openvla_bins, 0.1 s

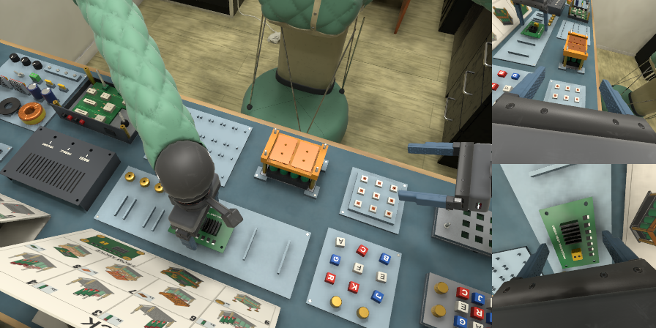R -88 116 711, 2 52 86, -37 80 -47, 95. L 301 13 642, -84 -8 53, 38 -80 48, 96. Base. Camera 698, -1 -52 -86

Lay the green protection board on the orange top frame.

128 129 130 128 128 128 219 128 128 128 128 128 128 223 128 128 128
